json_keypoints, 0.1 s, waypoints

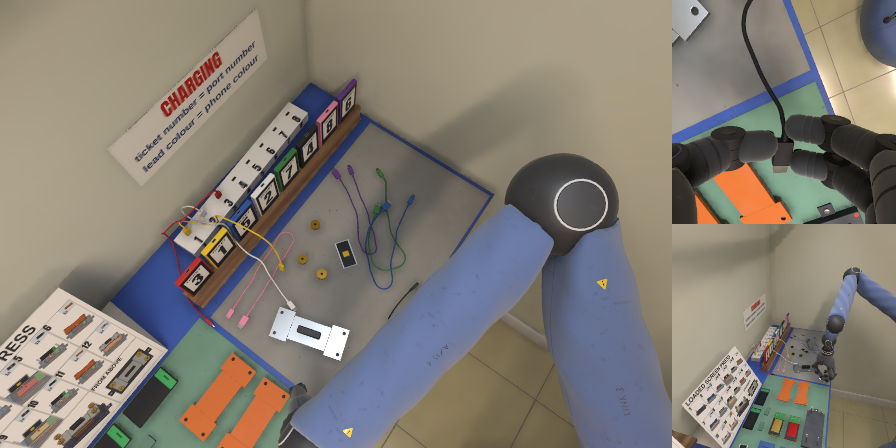R 477 -558 905, 1 0 -100, -25 97 0, 7, tips 0 -17 158, 15 10 161, -15 16 160. Base. Camera 427 -610 1880, -8 -35 -94, -98 19 1
{"arm": {"points": [476.1, -557.5, 1024.9, 480.3, -570.6, 905.0, 473.5, -544.5, 904.9], "thumb": [0.0, -16.6, 157.7], "index": [15.2, 10.0, 160.7], "middle": [-15.2, 15.8, 160.0]}, "base": [0.0, 0.0, 0.000]}

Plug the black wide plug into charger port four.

{"arm": {"points": [455.1, -580.2, 1078.9, 457.7, -589.3, 958.9, 451.0, -570.4, 959.0], "thumb": [0.0, -10.2, 155.3], "index": [15.2, 3.5, 157.2], "middle": [-15.2, 10.0, 157.0]}}
